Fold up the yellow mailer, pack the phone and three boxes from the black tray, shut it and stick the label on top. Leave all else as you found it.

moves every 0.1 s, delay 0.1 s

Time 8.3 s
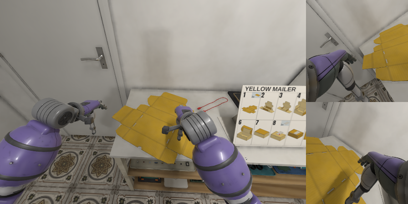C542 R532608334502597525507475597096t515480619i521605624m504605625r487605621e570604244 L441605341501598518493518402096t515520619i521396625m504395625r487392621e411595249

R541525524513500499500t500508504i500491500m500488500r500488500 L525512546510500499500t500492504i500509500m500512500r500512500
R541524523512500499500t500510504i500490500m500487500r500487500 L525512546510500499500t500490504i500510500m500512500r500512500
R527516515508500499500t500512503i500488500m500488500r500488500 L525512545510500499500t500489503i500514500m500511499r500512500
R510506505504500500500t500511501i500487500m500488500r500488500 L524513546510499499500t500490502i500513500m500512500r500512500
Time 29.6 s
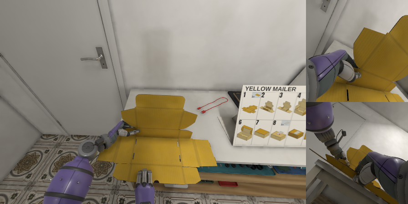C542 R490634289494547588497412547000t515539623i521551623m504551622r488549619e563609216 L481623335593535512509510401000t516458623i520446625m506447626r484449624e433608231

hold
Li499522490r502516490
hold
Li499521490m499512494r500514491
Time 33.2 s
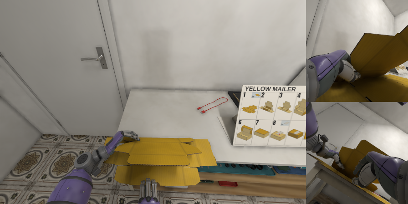C542 R498631278493548587497413548017t515529624i522561624m505562623r488561620e573606209 L481629323588542519486564425000t514458623i521446626m501445626r488445622e435609227

R552499498497498499500t500493500i499509501m499509501e550478500
R554498498496499500500t500498501m499504501r500504500e550474501
R554497497496499500500
R551496498495499499500
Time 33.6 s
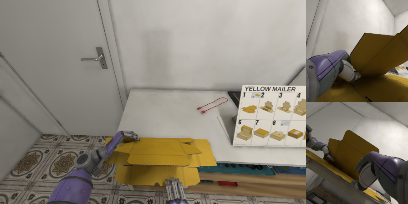C542 R521631277491554584495416553033t515522624i521570625m504571625r488571621e594595209 L480629323588542519486564425000t514458623i521446626m501445626r488445622e435609227

R551493505493499499500i500501500
R550491512490500499500
R549488518487500498500
R546487522485500498500
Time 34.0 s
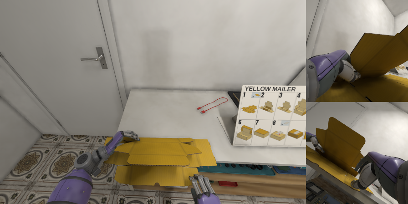C542 R543627281491566575492425565033t515523625i521571625m504571625r488571621e612577211 L480629323588542519486564425000t514458623i521446626m501445626r488445622e435609227

R542487525485499498500
R535486529484497497500
R523486536483492496500
R512487540484489496500
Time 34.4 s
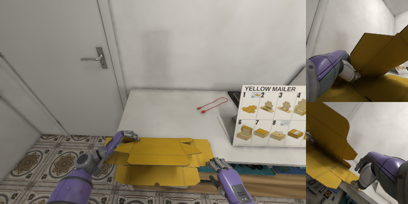C542 R557622293491582556485443581033t515523625i521571625m504571625r488571621e623557218 L480629323588542519486564425000t514458623i521446626m501445626r488445622e435609227

R506487539485488496500
R503489535486488496500e503485518
R498490534488488497500
R492492533490487497500
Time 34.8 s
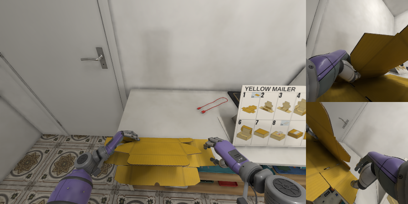C542 R558618308488592536466462586033t515523625i521571625m504571625r488571621e624550226 L481630323588542519486564425000t514458623i521446625m501445626r488445622e435609227

R485494531491486497500
R473495530493483497500
R462498528495480497500
R455501527496479497500
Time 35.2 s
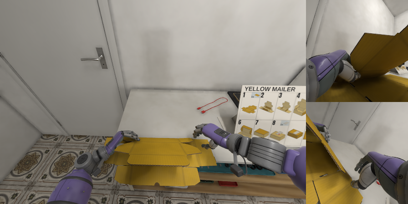C542 R547616320484596523444472578033t515523625i521571625m504571625r488571621e620553242 L480630323588543519486564425000t514458623i521446625m501445626r488445622e435609227

R454502526497480497500
R454503524497481498500e474494555
R458504519497484498500e473492548
R465508511498490498500e477501533
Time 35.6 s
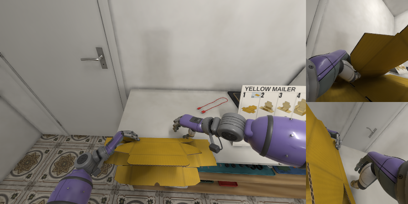C542 R528618329483598514424478561033t515523625i521571625m504571625r488571621e610552265 L481629323588543519486564425000t514458623i521446625m501445626r488445622e435609227

R471512502499496499500e482511518
R475515496
R478513497
R487509498
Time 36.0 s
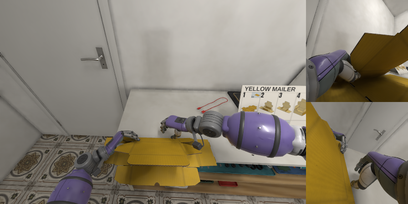C542 R517623329483598513421479558033t515523625i521571625m504571625r488571621e603558271 L481629323588543519486564425000t514458623i521446625m501445626r488445622e435609227

hold
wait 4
R500501501
R500501502
hold
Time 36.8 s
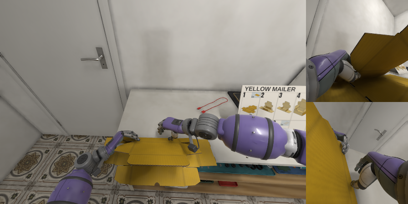C542 R515624328483598513421479558033t515523625i521571625m504571625r488571621e602559271 L481629323588542519486564425000t514458623i521446625m501445626r488445622e435609227

hold
hold
R501502497500499500500
R501504493
R501506494
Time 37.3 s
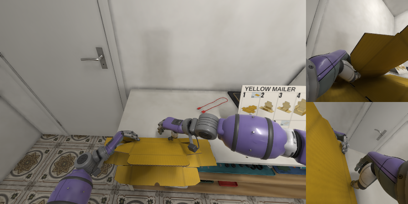C542 R516624327483598513421479558033t515523625i521571625m504571625r488571621e603559270 L481629323588542519486564425000t514458623i521446625m501445626r488445622e435609227

R501507497
R500508497
R500509497t503496500
R500508497t505494501
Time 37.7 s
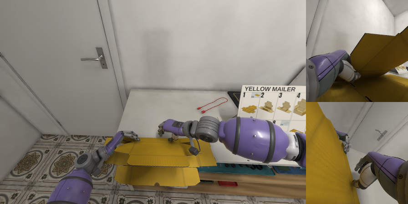C542 R516625326483598513421479557028t511527623i521571625m504571625r488571621e603560269 L481630323588543519486564425000t514458623i521447625m501445626r488445622e435609227

hold
Rt507491502
Rt508490502
Rt509489502 L501509499t504476489i499515493m503511495r500504498
R500508498t509488502 L501507500t501491497i500505498m501504499r500501499
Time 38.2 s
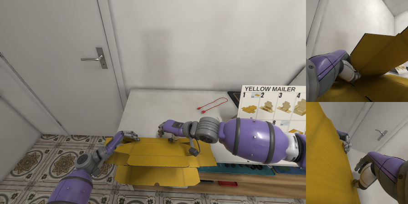C542 R516626326483598514421479557028t512528623i521571625m504571625r488571621e603560269 L481630323588543519486564425000t514458623i520447625m501445626r488445622e435609227

R500510497t510488502 L500505500t500501500i500499500m500499500r500499500
R500511497t510487503 L493503501t500501500m499499500
R500512497t511487503 L485501501t500502500i500499500m499499500r500499500
Rt507489502 L474498502t500502500i500498500m500498500r500498500
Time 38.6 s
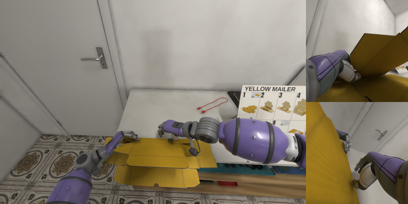C542 R516628325484598512421479557037t519519625i521571625m504571625r488571621e602561269 L478630323588544519485563424002t514461624i520445626m501443627r487443622e433609227

Rt496503499 L467498501t500506500i500495500m500494499r500495500
R500500499t493507499 L464499501t500512500i500488499m500491499r500495499
R501502499t493508499 L464500501t500516500i500484498m501488499r500490500
R500505497 L464499501i500489499r500493500
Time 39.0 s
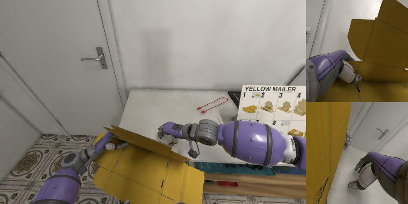C542 R516629325483598513421479558036t517520625i521571625m504571625r488571621e603562268 L465629323588544518485562423018t515469624i520436625m501436626r487438621e427607228

R500508496 L466499501t500509500i500496500m503495499r500492500
R500509495 L479500501
R500509495 Lt500503501
R500509495
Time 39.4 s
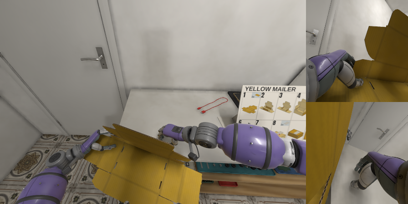C542 R516632323483598513421479558033t515523625i521571625m504571625r488571621e603564267 L453629324588544518485562423035t516479624i520429625m504429625r487429622e423605230

R500510495
R500510496 Lt499501500
R499509497
R500511498 L500501500t498500500
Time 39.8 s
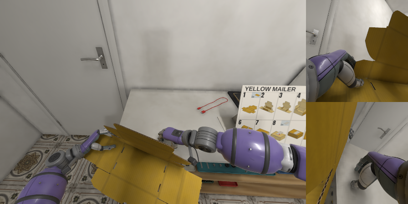C542 R516635322483598513421479557032t514523624i521571625m504571625r488571621e602566266 L453629324588544518485562423035t516480625i520429625m504429625r487429621e423605231

R500512498
Rt502499500 Lt498500500
R499512499t502498501
Rt503497501 Lt498500500
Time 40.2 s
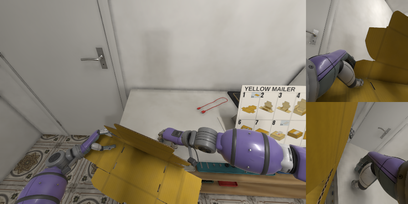C542 R516635322484598513421479558031t513525623i521571625m504571625r488571621e602566266 L453629324588544518485562423035t515479625i520429625m504429625r487429621e423605231

hold
Rt504497502
Rt504496502 Lt498500500
hold
Rt505496502 Lt499499500
L500501502
hold
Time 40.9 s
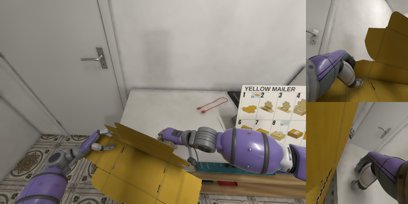C542 R516635322484598513421480557032t514524624i521571625m504571625r488571621e602566266 L453629324588544518485562423034t515478625i520429625m504429625r487429621e423605231

Rt505495501 L500501502
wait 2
Rt506495501
R500508499
R500499501
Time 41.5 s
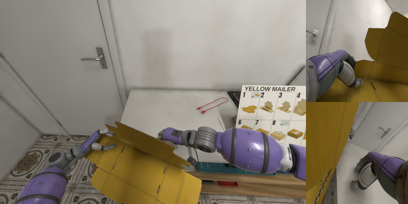C542 R516635322484598513421480557032t514524624i521571625m504571625r488571621e602566267 L453629324588544518485562423034t515478625i520429625m504429625r487429621e423605231

R507492505
R520487510t502497501 Lt499501499
R533485513t497502500
R539486513500499501500t496503499e515458503 L500501500
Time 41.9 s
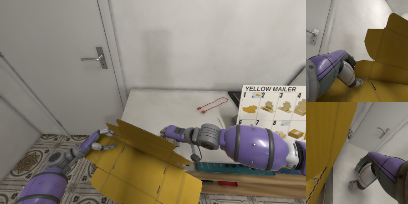C542 R521631325483598513421479557037t520519625i521571625m504571625r488571621e606558266 L453629324588544518485562423034t515478624i520429625m504429625r487429621e423605231

R542486512500501502500t496503499e514457501 Lt499501500
R540487507499505504500e516475488
R536488497497509507500e519494474 L500501500
R529491486496512511500 L500503501498500500500
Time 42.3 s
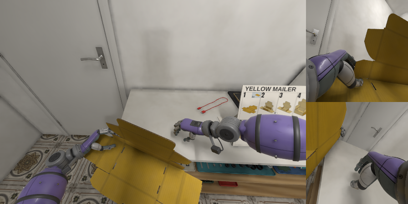C542 R539625328480597513425476561033t515522624i521571625m504571625r488571621e614547261 L453629324588544518485562423034t515478624i520429625m504429625r487429621e423605231

R523493480495515513500 L500504502497500500500t500499500
R522494478495517514500 L500505503497500501500t501493499i500503500m500502500
R521493478495516515500 L501504503498500501500t501490499i500505500r500505500
R518494480496514513500 L501504502498500500500m500503500r501500500
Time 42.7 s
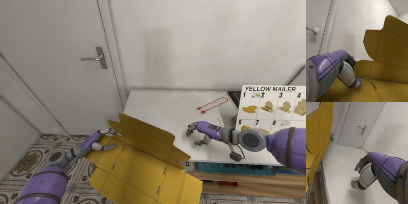C542 R549621320464592513446468578033t515522624i521571625m504571625r488571621e621549244 L453631325588545516485559421029t516474623i520430625m504430625r487429621e422605232

R517495482496513511500 L501504501498500500500t499496500m500501500
R511496488498508508500 L500504501497500500500t499500500m500502500r500501500
R505499494499504504500 L500505502497500500500t499502501m500502500r500508500
L500505502
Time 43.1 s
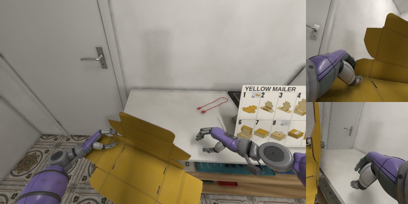C542 R555619314453587515464465586033t515522624i521571625m504571625r488571621e623551232 L453632325588545515485556419020t517468623i520434625m504433625r488431622e422605233

L500506501
L500506500i500501500m500501500r500503500
L500505499
L500503499t498502500
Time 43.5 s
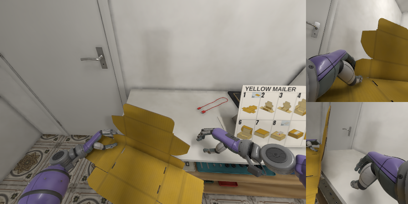C542 R555619314453587516464465587033t515522624i521571625m504571625r488571621e623551232 L453634326588545514485556418020t517468623i520434625m504434625r488438622e423605234

hold
L501502500t497504501
hold
Lt497505501
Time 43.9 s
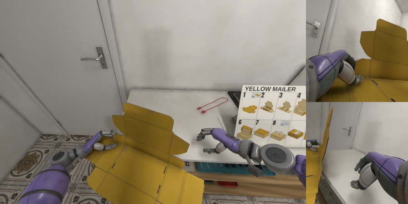C542 R554619314453587516464465587033t515522624i521571625m504571625r488571621e623551232 L453635326588545514485556418018t518467623i520434625m504435625r488439622e423605234

hold
Li501500500
hold
Re500503497
Re499507495
Re498510493
Re498511492
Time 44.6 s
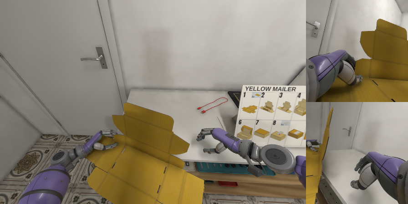C542 R554619314453587515464465587033t515522624i521571625m504571625r488571621e623554230 L453635326588545514485556418018t518467623i521434625m504435625r488439622e423605234

Re497513492
Re496514491
Re495516490
Re494519489
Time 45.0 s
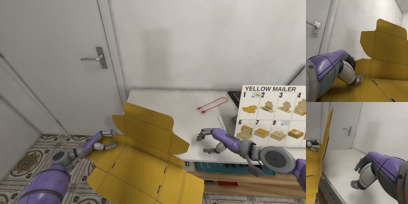C542 R554619314453587515464465587033t515522624i521571625m504571625r488571621e621560227 L453635326588545514485556418018t518467623i521434625m504435625r488439622e423605234

Re492522488
Re489524487
Re486528486
Re482532486
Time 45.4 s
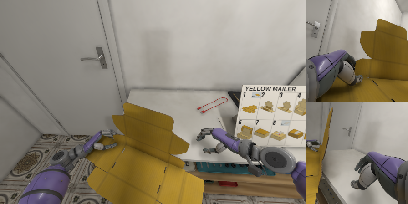C542 R554619314453587515464465587033t515522624i521571625m504571625r488571621e617570221 L453635326588545514485556418018t518467623i521434625m504435625r488439622e423605234

Re478534486
Re473535488
Re469536490
Re471531494
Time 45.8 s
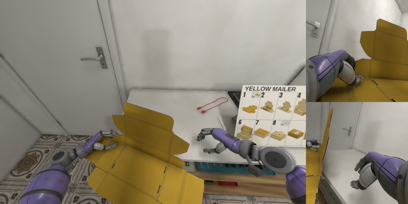C542 R555619314453587516464465587033t515522624i521571625m504571625r488571621e606586215 L453635326588545514485556418018t518467623i521434625m504435625r488439622e423605234

hold
hold
R499500499499501501500t500499500i500501500m500501500r500502500
R497501493497506507500t500494500i500507500m500507500r500507500
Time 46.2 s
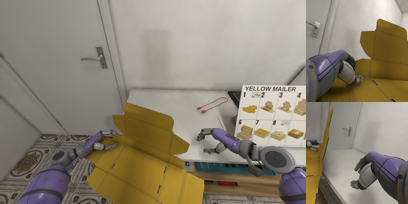C542 R554619314453587515464465587033t515522624i521571625m504571625r488571621e602589214 L453634326588545514485556418018t518467623i521434625m504435625r488439622e423605234

R495503487495512513500t500493500r500508500
R494503485493514517500e483509473
R493503484493515518500r500502500
R493503484493515517500
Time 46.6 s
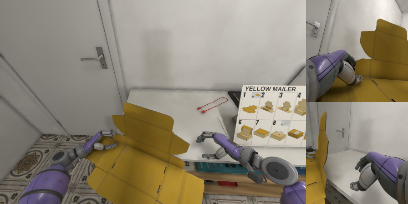C542 R552619308439577518487468594047t515516624i521578625m504578625r488579621e595593203 L453635326588545514485556418018t518467623i521434625m504435625r488439622e423605234

R493504483493515517500
R494504483493515517500
R493504483493515517500
R492503484493515517500
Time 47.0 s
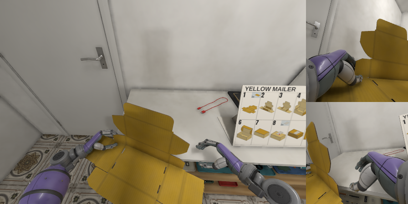C542 R549620301426562526516479596047t515516624i521578625m504578625r488579621e586595190 L453635326588545514485556418018t518467623i521434625m504435625r488439622e423605234

R491504485493515517500
R491504486494514516500
R489504488494513515500
R484504494495510512500
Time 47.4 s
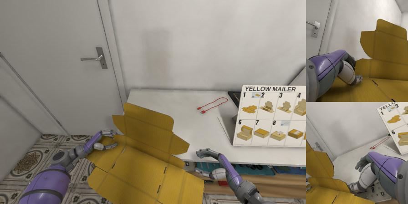C542 R545621295420546537540495592047t515515624i521578625m504578625r488579621e572596180 L453635326588545514485556418018t518467623i521434625m504435625r488439622e423605234

R480505500496507508500
R476506507498503504500e478508504
R472506511499501502500e489509510
R471505512e493508511
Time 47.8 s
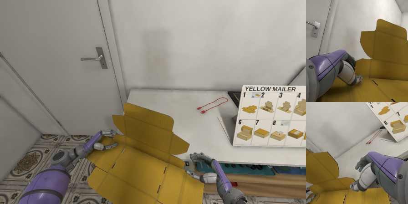C542 R535623296419539543548504588047t515515624i521578625m504578625r488579621e562599181 L453635326588545514485556418018t518467623i521434625m504435625r488439622e423605234

R472503511e492508511
R474502511e490508511
R476503510e488508511
R477502510e488507511
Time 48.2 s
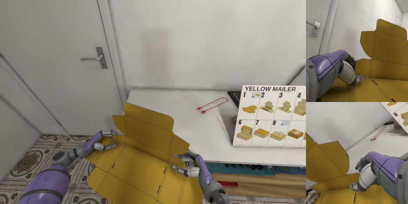C542 R525625300419539543548505588047t515515624i521578625m504578625r488579621e559602184 L453634326588545514485556418018t518467623i521434625m504435625r488439622e423605234

R479503510e488506510
R487501506e493503507
Re498501502
R500500500
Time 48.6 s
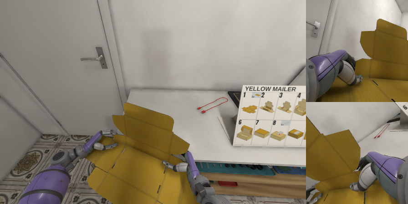C542 R516625304419539543548504588047t515515624i521578625m504578625r488579621e554604188 L453635326588545514485556418018t518468623i521434625m504435625r488439622e423605234

hold
Rt500504500i500498500m500497500r500497500
Rt500506500i500495500m500495500r500495500
hold
Rt500505500i500496500m500495500r500495500
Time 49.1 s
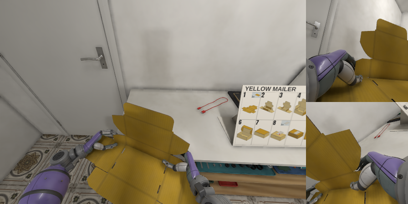C542 R517625304419539543548505588040t515519624i521575625m504574625r488575621e554604188 L453634326588545514485556418018t518467623i521434625m504435625r488439622e423605234

Rt500504500i500496500m500495500r500495500
Rt500504500m500495500
Rt500504500i500496500m500495500r500496500
Rt500504500i500496500m500495500r500496500
